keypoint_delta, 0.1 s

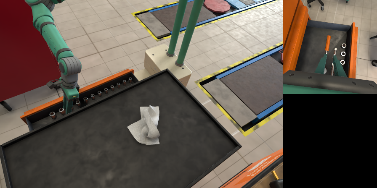R -336 841 494, -25 94 -22, -55 5 83, 27. Camera 1583, 5 81 58, 100 -6 0

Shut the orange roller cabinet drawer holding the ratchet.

R469489565530494483536506473
